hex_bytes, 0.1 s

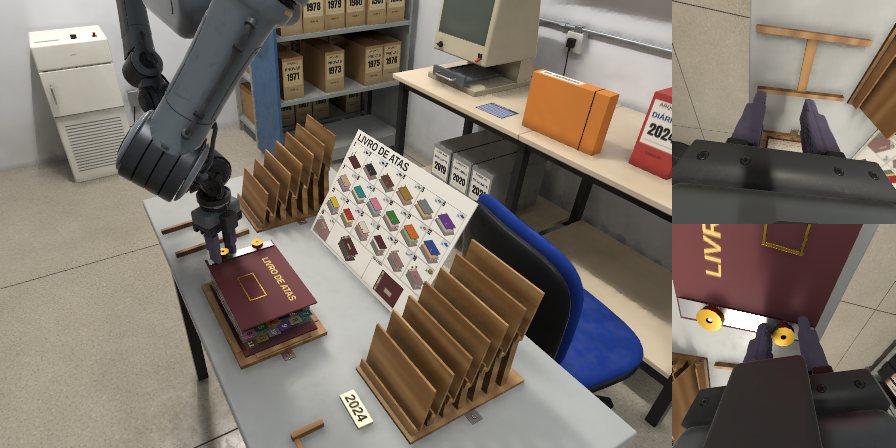R -249 663 859, 0 100 0, -59 0 -80, 33. L -397 611 1071, 7 99 -13, 88 0 48, 41. Base. Camera 773, 0 57 82, 100 0 0

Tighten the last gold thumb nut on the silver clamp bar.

8008008008008008009838008008008008008008FA800800800
